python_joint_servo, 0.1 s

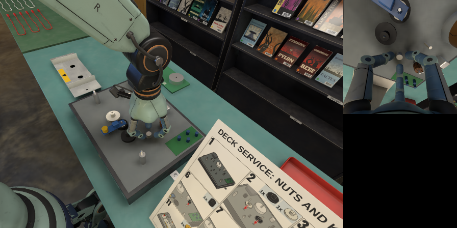R joints 7 -1 128 3 41 -5, 322 -41 875, 0 0 -100, 100 -8 0, 28, tips 0 -22 146, 19 11 147, -19 11 146. Torso joints 155. Base. Camera 138 -286 1295, 49 45 -75, 72 -69 6
arm.servo_j([0.127, -0.011, 2.241, 0.044, 0.714, -0.082])
arm.gripper.move(0.028)
arm.move_thumb(0.000, -0.022, 0.146)
arm.move_index(0.019, 0.011, 0.147)
arm.move_middle(-0.019, 0.011, 0.146)
torso.move(0.155)
base.move(0.000, 0.000, 0.000)

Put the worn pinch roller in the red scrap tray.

arm.servo_j([0.121, -0.026, 2.230, 0.031, 0.744, -0.056])
arm.gripper.move(0.029)
arm.move_index(0.020, 0.011, 0.147)
arm.move_middle(-0.020, 0.011, 0.147)
